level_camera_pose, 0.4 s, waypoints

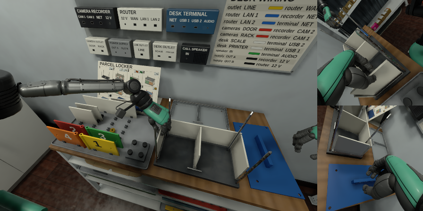R 500 422 227, 0 100 0, -70 0 71, 25, tips 15 27 124, 21 67 126, 4 67 125, -12 67 122, -27 70 109. L 3 451 339, 7 100 5, -90 4 43, 1, tips 16 -38 125, 21 -55 126, 4 -53 125, -13 -51 122, -27 -51 110. Base. Head 15 40. Camera 615, -1 67 74, 100 1 0
R625606307500600500430500571025t500500500i500500500m500500500r500500500l500500500 L501613335507600505410504543001t500500500i500500500m500500500r500500500l500500500 B500500500 E500500

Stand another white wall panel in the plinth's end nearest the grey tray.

R625606307500600500430500571024l500501500 Lt500486495i499508497m500504498r501502499 B500500499
